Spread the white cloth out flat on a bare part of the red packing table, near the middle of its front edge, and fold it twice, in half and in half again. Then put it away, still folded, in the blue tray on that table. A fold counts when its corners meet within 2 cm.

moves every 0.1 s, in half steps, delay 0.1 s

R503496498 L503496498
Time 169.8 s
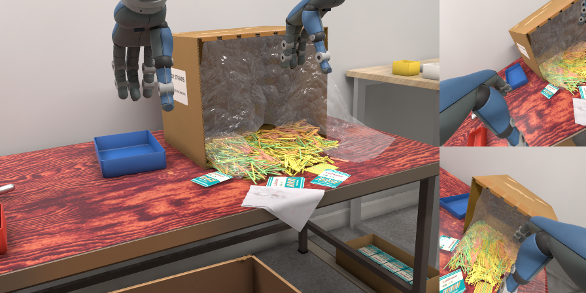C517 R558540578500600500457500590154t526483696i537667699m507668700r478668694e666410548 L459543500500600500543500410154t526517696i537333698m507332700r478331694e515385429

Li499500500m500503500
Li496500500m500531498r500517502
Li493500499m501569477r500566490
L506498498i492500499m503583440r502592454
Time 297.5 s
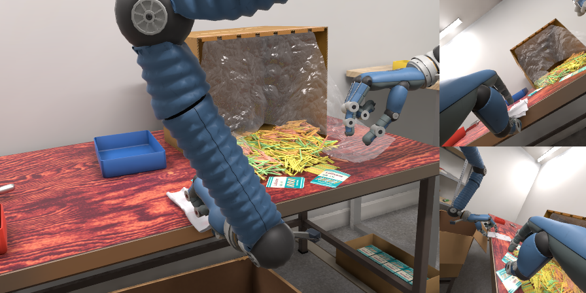C517 R586581537454587482412453500015t526546698i538603700m503570620r481565606e745500571 L488609491467565569527576441032t526465698i527385699m511430620r481435607e478496409

L502472499
hold
hold
hold
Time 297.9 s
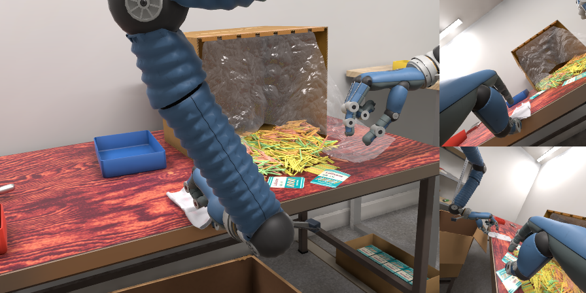C517 R586581537454587482412453500015t526546698i538603700m503570620r481565606e745500571 L488607491467564569527576442032t526465698i527385699m511430620r481435607e477494407

L503496498t500496500i500503500
L503498498t500495500
L504500495i500503500
Lt500496500i500503500
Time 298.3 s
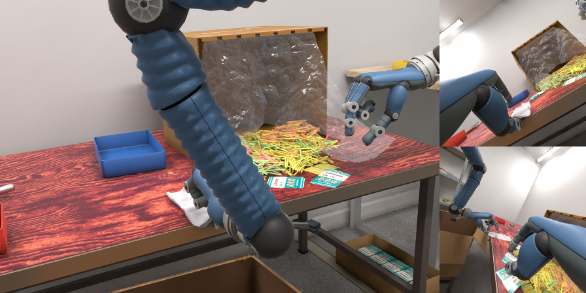C517 R586581537454587482412453500015t526546698i538603700m503570620r481565606e745500571 L489608491468564569527577442026t527461698i527388699m511430620r481435607e477494408

L504500495t500497500i500503500
L504500495t500497500i501503500
L504502495t500497500i501504500
Lt500497500
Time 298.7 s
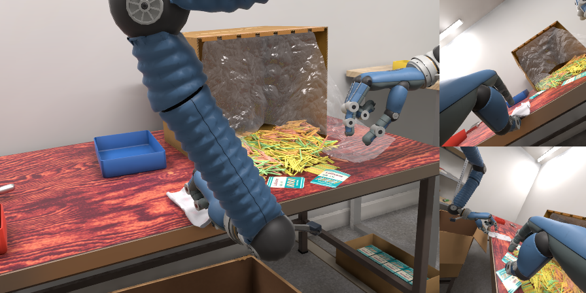C517 R586581537454587482412453500015t526546698i538603700m503570620r481565606e745500571 L489608490468564570527577442020t527457698i528392700m511430620r481435607e477495408

L503500498t500496500i500503500
L503500498i500503500
L504500495t500497500i500503500
L504502495t500497500i500503500
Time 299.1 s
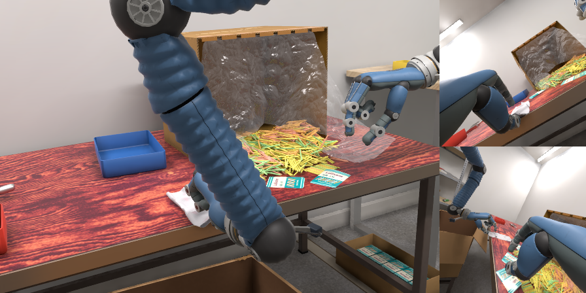C517 R586581537454587482412453500015t526546698i538603700m503570620r481565606e745500571 L489609490467564570527577442015t527453698i529394700m511430620r481435607e477496408

L504502495t500497500i500503500
Lt499497500i500504500
L504500495t499497500
L504500495t499496500i500504500
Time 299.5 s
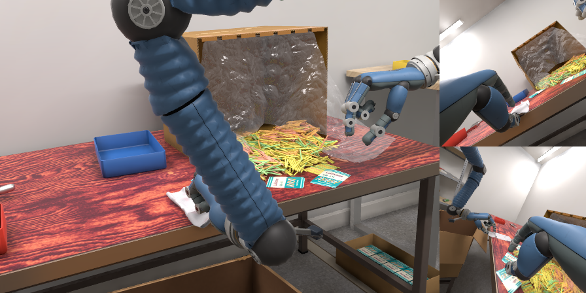C517 R586581537454587482412453500015t526546698i538603700m503570620r481565606e745500571 L489610489467564570527577442009t526450698i529398700m511430620r481435607e477496409

L504502495t500496500i500504500
L505502497t500496500i500504500
L505500497t500496500i500504500
L505500497t500496500i501504500
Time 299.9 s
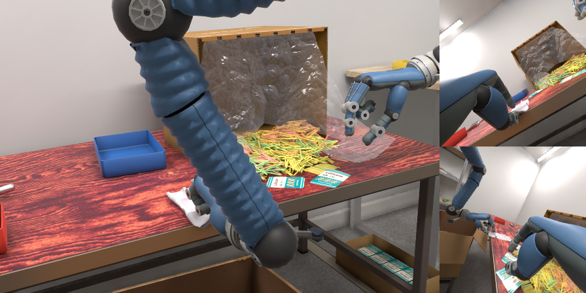C517 R586581537454587482412453500015t526546698i538603700m503570620r481565606e745500571 L490611489467564570527577442002t526445698i529403700m511430620r481435607e478497409

Lt500496500i501504500
Lt500496500i501504500
L502496499t500496500i500504500
Lt500496500i500504500
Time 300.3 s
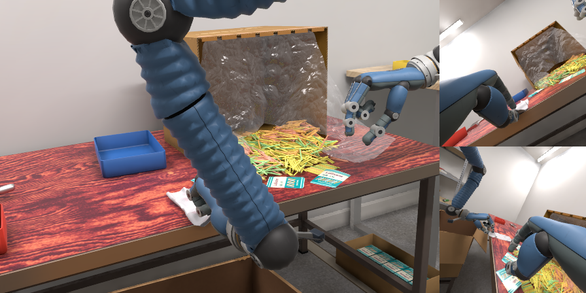C517 R586581537454587482412453500015t526546698i538603700m503570620r481565606e745500571 L490611488467564569527577442000t527439698i530409700m511430620r481435607e478497409

Lt500496500i500504500
Lt500496500i501504500
Lt500495500i501505500
Lt500494500i501506500
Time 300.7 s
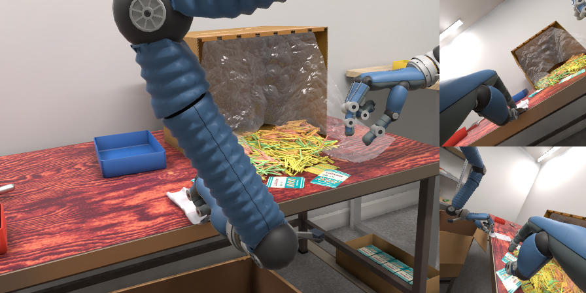C517 R586581537454587482412453500015t526546698i538603700m503570620r481565606e745500571 L490611488467564569527577442000t527437699i530411701m511430620r481435607e478497409

Lt499497499i500505499
Lt500492498i501508498m500500499r500500499
Lt501487496i502512496m500500495r500500495
Lt501483495i502512496m500501495
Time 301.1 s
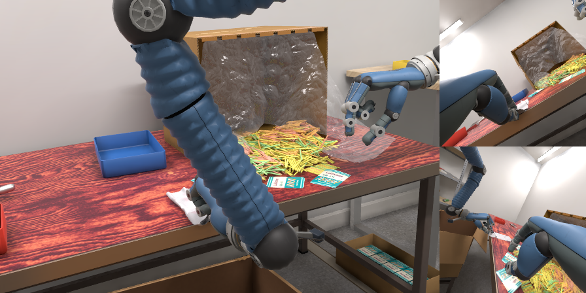C517 R586581537454587482412453500015t526546698i538603700m503570620r481565606e745500571 L490611488467564569527577442000t526439700i530414701m511430618r481435605e478497409

L502488499497500499500m500501495r500500495
L504466495493500497500m500500495r500500495
L506444494490500495500m500500495r500499495e487434435
L506430494484500494500m500500495r500499496e489416391
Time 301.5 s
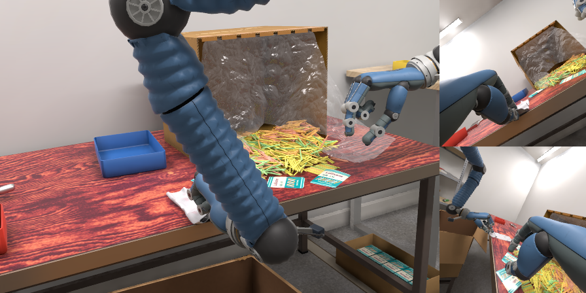C517 R586581537454587482412453500015t526546698i538603700m503570620r481565606e745500571 L490606488468568566529574439000t526439700i530415701m511431610r481434597e476492405

L503422498483500492500m500500495r500499496e499416362
L497424514479500490500m500500495r500499496e511418340
L487430532474500486500m500499495r500499496e527436335
L481436548472502482500r500499497e536458349
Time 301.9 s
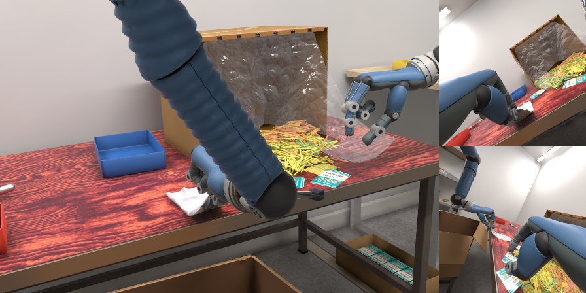C517 R586581537454587482412453500015t526546698i538603700m503570620r481565606e745500571 L489597489470577557533564431000t526439700i530415701m511430604r481433593e477479381

L478442557469502482500m500498498r500498498
L476446563471504481500m500498498
L477454567472504482500r500499499
L473464570472502482500t501482495
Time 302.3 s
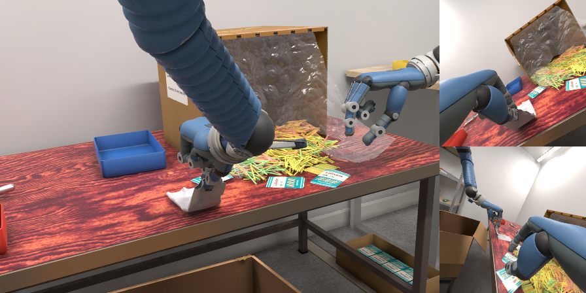C517 R586581537454587482412453500015t526546698i538603700m503570620r481565606e745500571 L485590500481590539538544418000t526440700i530415701m511428601r481431590e482475365

L474474574470502483500
L470482579470500483500
L468488580469500485500
L467502581466500484500i502512497
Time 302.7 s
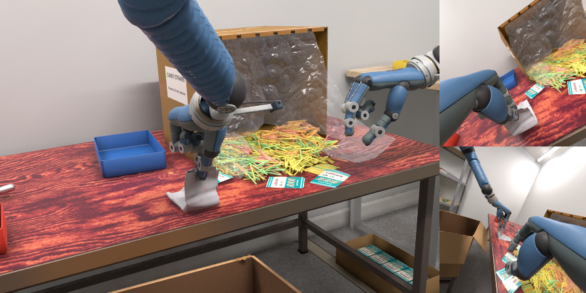C517 R586581537454587482412453500015t526546698i538603700m503570620r481565606e745500571 L480589512490597521541523412000t526440700i530415701m511428601r481431590e478470377

L465516582464500485500e474432677
L465526582464500485500e484440682
L467532578467500486500e496454679
L473536572471500488500e507460674
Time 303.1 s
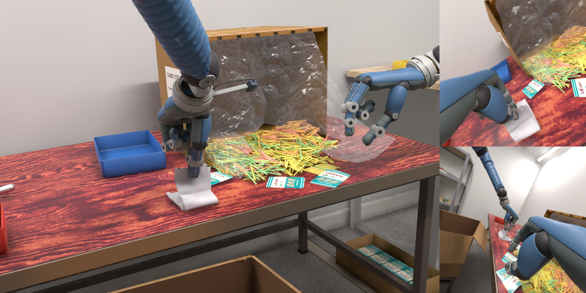C517 R586581537454587482412453500015t526546698i538603700m503570620r481565606e745500571 L475594522499600502542502409000t526437700i530412701m511428601r481431590e475458405

L477536565475498490500e518468672
L481538555477498491500
L483540547481498493500e535480658
L484538539484498494500e535496632
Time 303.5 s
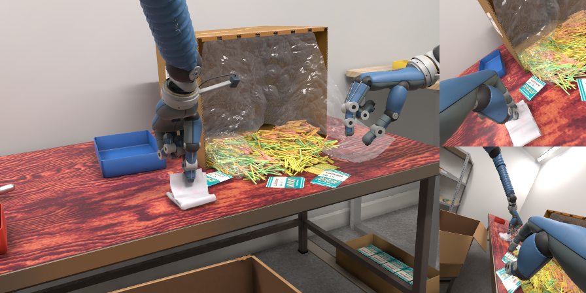C517 R586581537454587482412453500015t526546698i538603700m503570620r481565606e745500571 L472602531507599487541486410000t526437700i530413701m511428601r481431590e479451432

L487534532488498496500e532510608
L490524521492500498500
L496512512
hold
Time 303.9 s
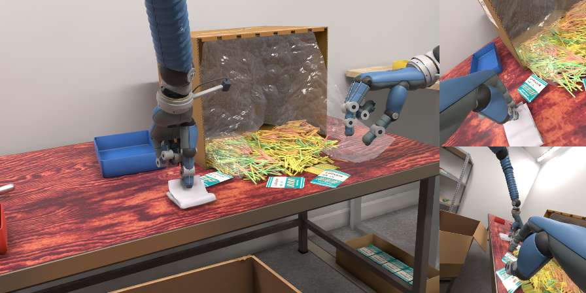C517 R586581537454587482412453500015t526546698i538603700m503570620r481565606e745500571 L470607535510598480541478411000t526437700i530413701m511428601r481431590e483452445

hold
hold
hold
hold
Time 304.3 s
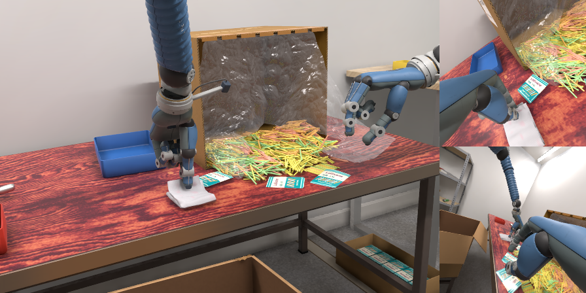C517 R586581537454587482412453500015t526546698i538603700m503570620r481565606e745500571 L469607536509598481541479411000t526437700i530413701m511428601r481431590e483452446

hold
L499500498
L494502499
L494502499
hold
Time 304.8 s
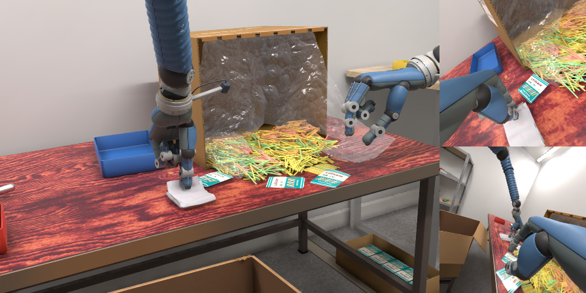C517 R586581537454587482412453500015t526546698i538603700m503570620r481565606e745500571 L468608536509598481541479411000t526437700i530413701m511428601r481431590e483453446

hold
hold
hold
L502496499505498504500t501488497i501510497m500500502r500500501
L501498502510498505500t501504499i499494500m500502508r500502507
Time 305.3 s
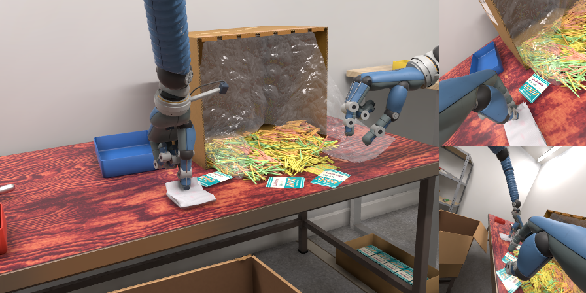C517 R586581537454587482412453500015t526546698i538603700m503570620r481565606e745500571 L468608536509598482541480411000t526437700i530412701m511428601r481431590e483453446

L503500501514500507500t500522499i497479499m500499511r500503512
L506500501514500507500t502520499i497476500m500501514r500500511e484536468
L506498501516500506500t500523500i498483500m500501510r500501508
L502494503516500506500t500512499i499490499m500502506r500502505
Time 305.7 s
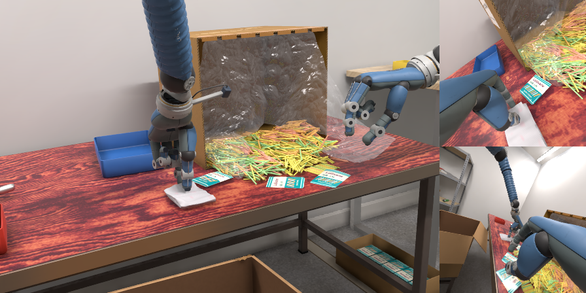C517 R586581537454587482412453500015t526546698i538603700m503570620r481565606e745500571 L467608537504599489542488410023t527459699i527390701m511430617r481433604e480457439

L502496503516500506500m500500502
L499494506517500508500
L500494504516500506500
L499490503517500508500
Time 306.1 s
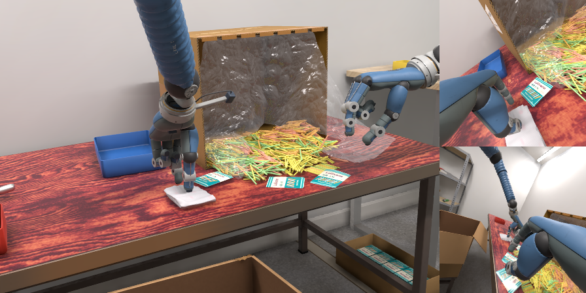C517 R586581537454587482412453500015t526546698i538603700m503570620r481565606e745500571 L467608538501600497542497410032t527465698i527385700m511430619r481436606e477465429

L500478500519500507500
L504466495520500509500
L506450487525500510500
L513444475529500512500
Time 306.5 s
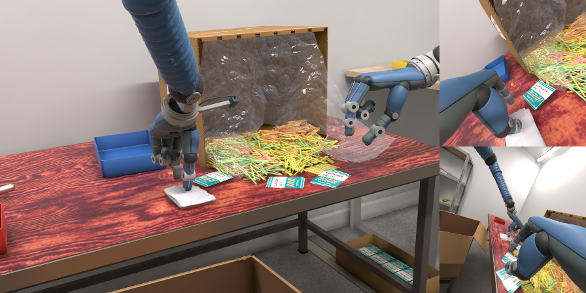C517 R586581537454587482412453500015t526546698i538603700m503570620r481565606e745500571 L467604539495600508542510410032t527465698i527385700m511430619r481436606e475471417

L520446454534500516500
L530454436537502517500
L535462425537502517500
L535466425536502515500
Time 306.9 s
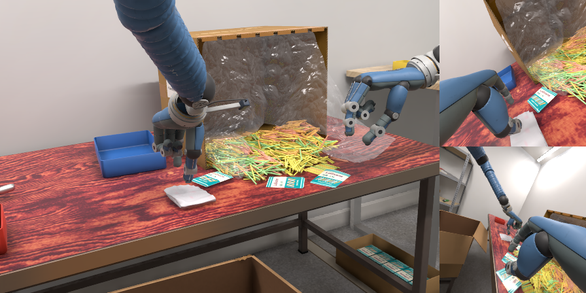C517 R586581537454587482412453500015t526546698i538603700m503570620r481565606e745500571 L470596531485595527540531414032t527465698i527385700m511430619r481436606e475478396

L533472436529502512500
L528480448524502508500
L522488467
L514494481
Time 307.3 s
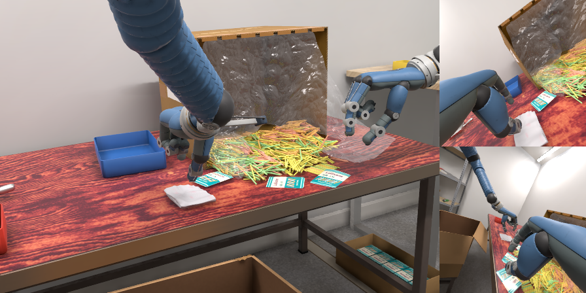C517 R586581537454587482412453500015t526546698i538603700m503570620r481565606e745500571 L473592523480588542537547420032t527465698i527385700m511430619r481436606e477481383

L507498493502500499500
hold
L503498498
hold
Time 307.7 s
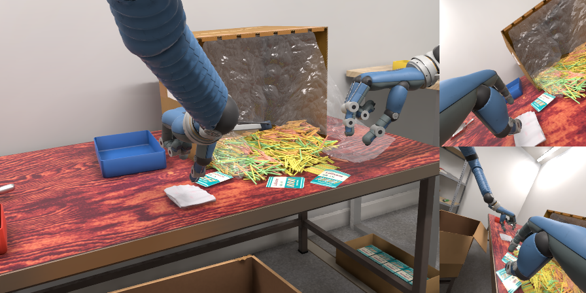C517 R586581537454587482412453500015t526546698i538603700m503570620r481565606e745500571 L474592522480588543538547420032t527465698i527385700m511430619r481436606e477481383

hold
hold
hold
L499512506501500502500
L496526512504500502500e497524528
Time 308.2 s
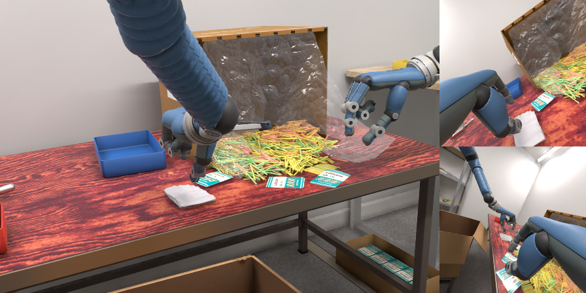C517 R586581537454587482412453500015t526546698i538603700m503570620r481565606e745500571 L474593523480588543537547420032t527465698i527385700m511430619r481436606e477481383

L494542516
L492546517504500502500
L494542513504500502500
L497538507
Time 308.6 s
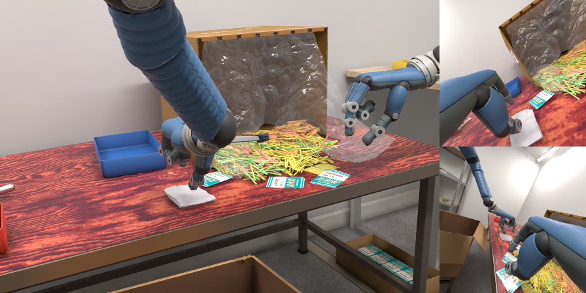C517 R586581537454587482412453500015t526546698i538603700m503570620r481565606e745500571 L472600526479587545537549421032t527465698i527385700m511430619r481436606e477485389

L501534502
L503532498
L503522498
L504510495
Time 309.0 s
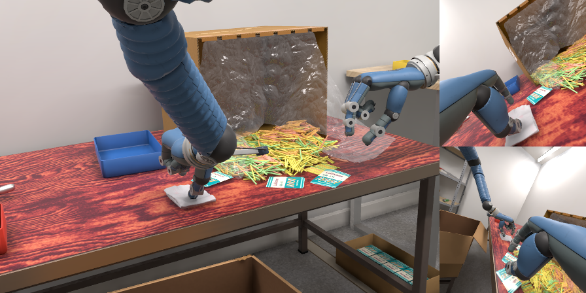C517 R586581537454587482412453500015t526546698i538603700m503570620r481565606e745500571 L472605526479587545537550422032t527465697i527385700m511430619r481436606e477488392

L508500483
L516500466
L522500453t500503501
L526500445
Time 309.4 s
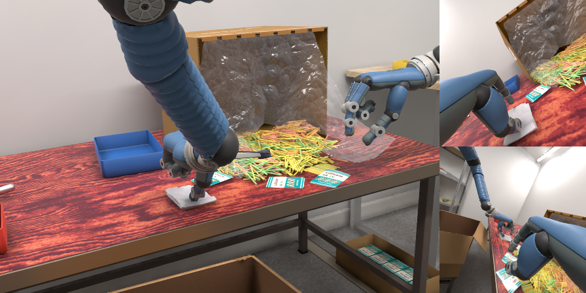C517 R586581537454587482412453500015t526546698i538603700m503570620r481565606e745500571 L474606522479587545537550422030t527463697i527385700m511430619r481436606e477488390

L529500441
L528500439t500504501
L528500439t499505501
L529500441
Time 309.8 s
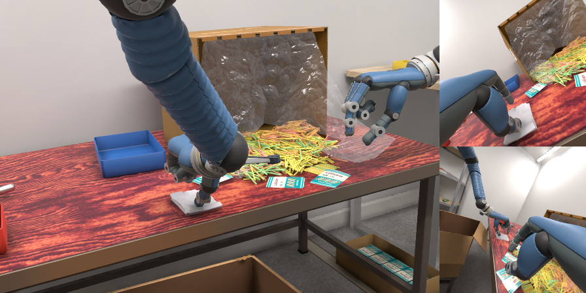C517 R586581537454587482412453500015t526546698i538603700m503570620r481565606e745500571 L478605513478586545537550422030t527463698i527385700m511430619r481436606e478486384

L529500441t499506501
L529500441
L527500442t500506501
L524502449
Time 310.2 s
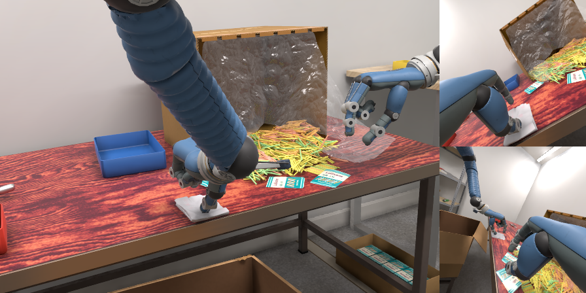C517 R586581537454587482412453500015t526546698i538603700m503570620r481565606e745500571 L482605504478586545537550422031t526464698i527385700m511430619r481436606e479484378

L517502463t500506501
L510498479t500506500
L507482488
L509466485501500502500t500507500
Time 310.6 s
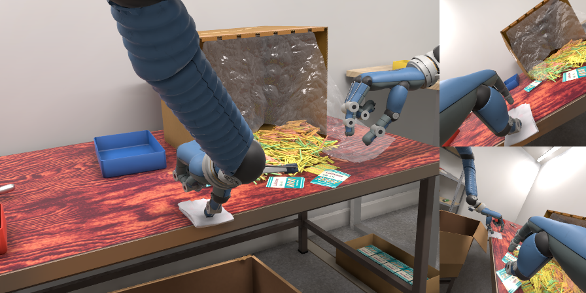C517 R586581537454587482412453500015t526546698i538603700m503570620r481565606e745500571 L483605499479587545537550422033t526466698i527385700m511430619r481436606e479483375

L520462461508500505500
L533470436517500508500t500499500
L542488414525500513500t500496500
L545508411530500514500t500496500e502532506
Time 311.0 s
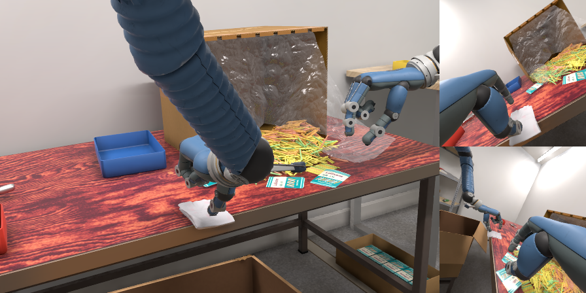C517 R586581537454587482412453500015t526546698i538603700m503570620r481565606e745500571 L487600491475582551535557425035t526468698i527385700m511430619r481436606e481481369

L537542431530502514500t500497500e496568545
L527576457529502512500e494602580
L516594477526502511500
L511592491524500511500
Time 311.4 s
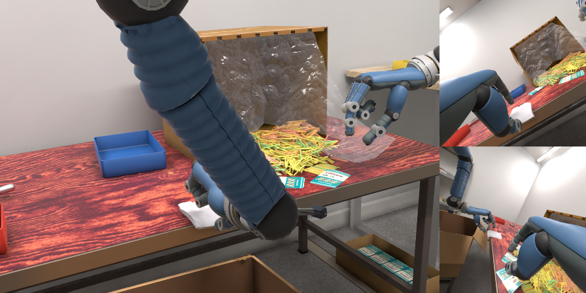C517 R586581537454587482412453500015t526546698i538603700m503570620r481565606e745500571 L491609483470570565529572437033t526466698i527385700m511430619r481436606e480494379

L500564512
L490536533506498506500
L483512547
L481502548
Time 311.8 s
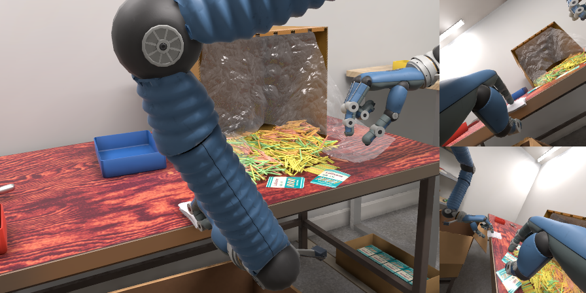C517 R586581537454587482412453500015t526546698i538603700m503570620r481565606e745500571 L489617486468563570527577443033t526466698i527385700m511430619r481436606e482506389

L486498533
L494494516
L499482506
L500468500
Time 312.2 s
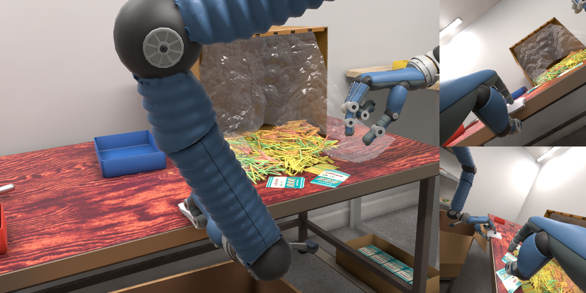C517 R586581537454587482412453500015t526546698i538603700m503570620r481565606e745500571 L487616491467564569527577442032t526466698i527385700m511430619r481436606e481505390

L502458499
L502456499
L502456499e497474473
L503458501
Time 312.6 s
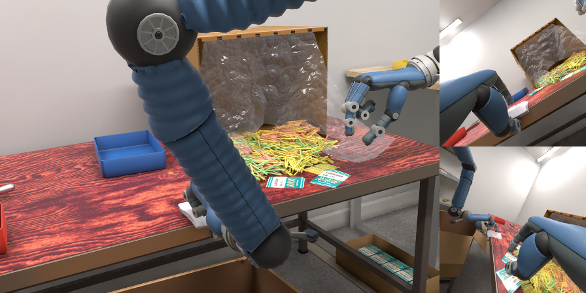C517 R586581537454587482412453500015t526546698i538603700m503570620r481565606e745500571 L487611491467565569527576441032t526466698i527385700m511430619r481436606e480500386

L502468499
hold
hold
hold
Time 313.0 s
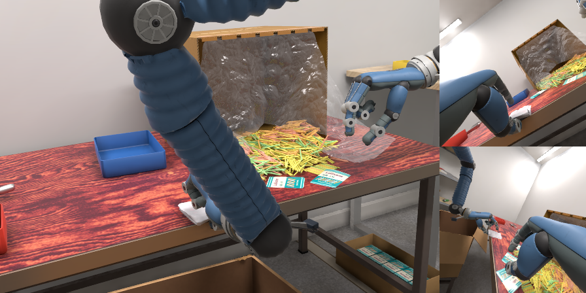C517 R586581537454587482412453500015t526546698i538603700m503570620r481565606e745500571 L487607491467565569527576441032t526466698i527385700m511430619r481436606e480498384

hold
hold
L503498498t500494500i500506500
L502500496
L504500495t500494500i501506500
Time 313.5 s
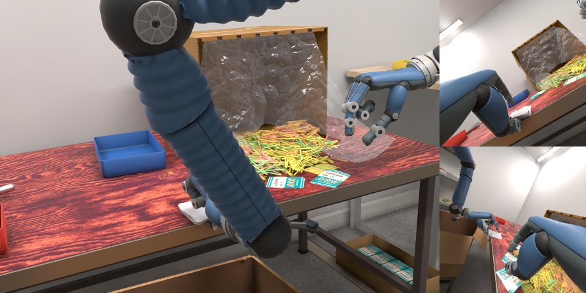C517 R586581537454587482412453500015t526546698i538603700m503570620r481565606e745500571 L487607491467564569527577442028t526462698i527388700m511430619r481436606e480498384

L504502495t500495500i501506500
Lt500495500i501506500
L504502495t500495500i500506500
Lt500495500i500506500
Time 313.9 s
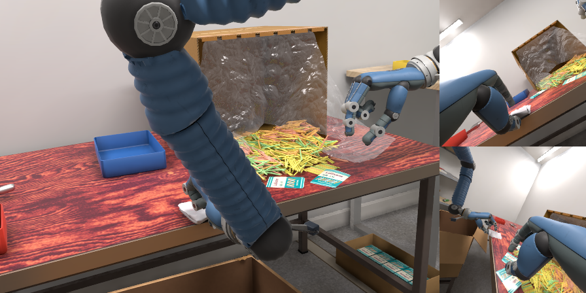C517 R586581537454587482412453500015t526546698i538603700m503570620r481565606e745500571 L488608490467564569527577442018t527456698i528395700m511430619r481436606e480499384

L504500495t500495500i501506500
L502500496t500495500i501506500
L504500495t500495500i501506500
L504500495t499495500i500506500
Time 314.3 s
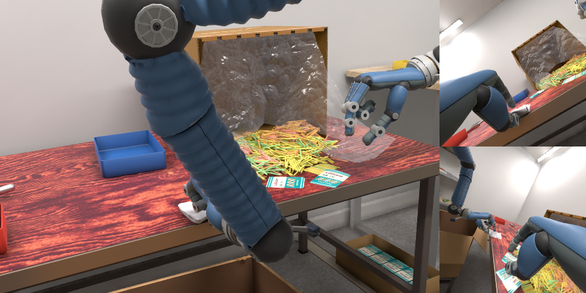C517 R586581537454587482412453500015t526546698i538603700m503570620r481565606e745500571 L488609490467564569527577442007t527450698i529403700m511430619r481436606e480499384

L504500495t499495500i500506500
L505502497t500495500i501506500
L503502498t500494500i501506500
L503500498t500494500i501506500
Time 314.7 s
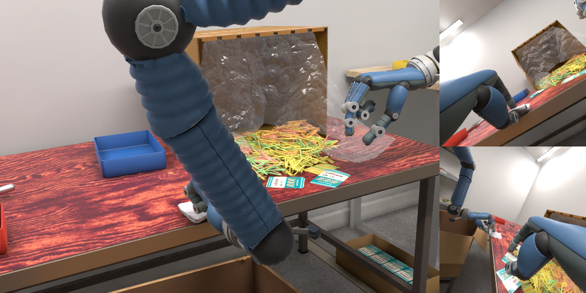C517 R586581537454587482412453500015t526546698i538603700m503570620r481565606e745500571 L488609489467564569527577442000t526443698i530410701m511430619r481436606e480500385

L504500495t500494500i501506500
L504500495t500493499i501507498
L504502495t500496499i500505499
Lt501490497i501508498m500500499r500500499
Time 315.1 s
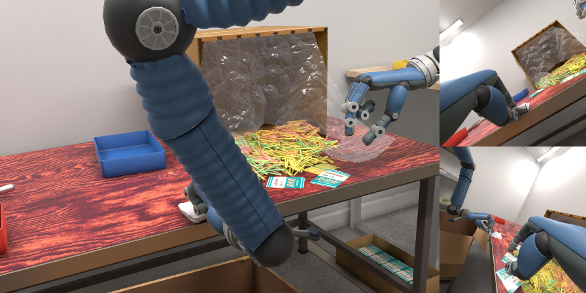C517 R586581537454587482412453500015t526546698i538603700m503570620r481565606e745500571 L488610488467564569527577442000t526443700i531415701m511430619r481436606e480500385

L505500497t501486496i502510497m500501495r500500495
Lt501485496i502513496
Lm500501495r500500495
Lm500500495r500500495
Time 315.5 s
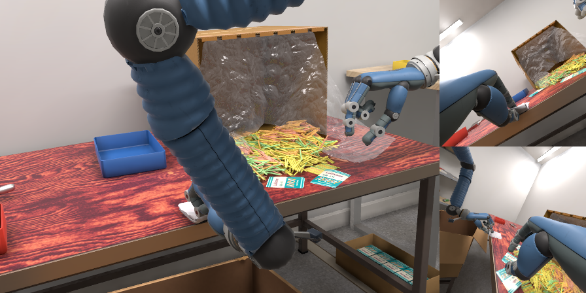C517 R586581537454587482412453500015t526546698i538603700m503570620r481565606e745500571 L489611488467564569527577442000t526441699i530414701m511431614r481435601e480500385

L502498499m500500495r500499495
Lm500500495r500499496
Lm500500495r500499496
Lm500500495r500499496
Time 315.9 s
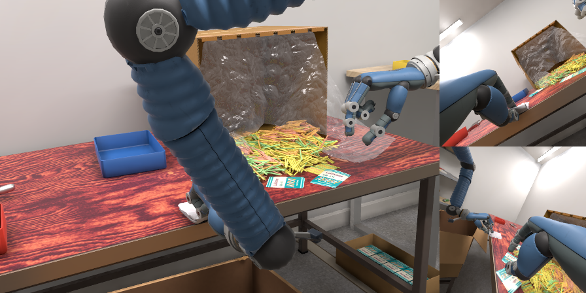C517 R586581537454587482412453500015t526546698i538603700m503570620r481565606e745500571 L488611488467564569527577442000t526441699i530414701m511431608r481434596e480500385

Lm500499496r500499496
L500482504499500498500m500499497r500498497
L497462509m500498497r500498498
L492440517496498498500r500498499
